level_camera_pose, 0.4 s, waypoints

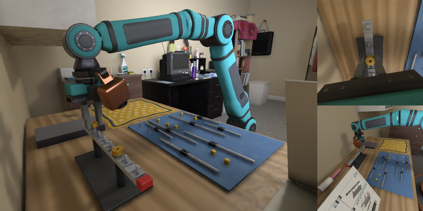R -199 179 465, 0 100 0, 68 0 73, 24. Base. Camera 303, -1 27 96, 100 3 0
R450545366500600500568500573024 B500500500

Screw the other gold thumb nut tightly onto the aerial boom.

R451546366500600500568500573001
